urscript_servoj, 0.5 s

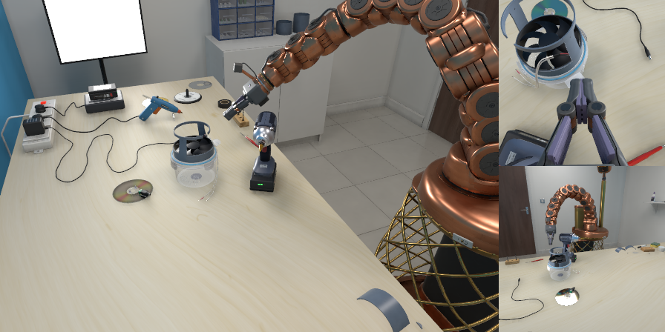R joints 40 13 21 22 -146 -8 -93, 548 -496 184, 75 -15 -65, -19 -98 0, 0. Torso joints 569. Camera 870 489 674, -31 -77 -55, -93 37 1
servoj([0.6894, 0.2323, 0.3580, 0.3796, -2.5513, -0.1399, -1.6222])
rq_move(255)
set_torso([0.569])

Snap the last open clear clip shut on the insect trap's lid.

servoj([0.6538, 0.2908, 0.4024, 0.3121, -2.5879, -0.2547, -1.7970])
